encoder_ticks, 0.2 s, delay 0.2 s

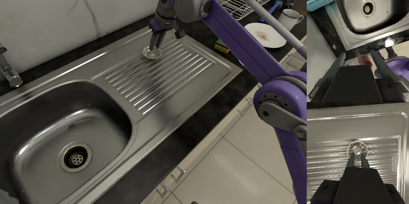R joints 12 41 68 3 63 -3, 656 -318 890, 27 -5 -96, -17 -99 0, 19. L joints 18 4 61 4 79 -33, 399 301 1041, 0 0 -100, -26 -97 0, 80. Torso joints 155. Camera 219 158 1381, 39 -46 -80, -69 -72 7
2186,2509,2827,2082,2765,2018,19,2254,2099,2742,2091,2950,1669,80,155

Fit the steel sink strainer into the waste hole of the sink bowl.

2184,2518,2864,2081,2765,2020,19,2254,2099,2742,2091,2950,1669,80,155
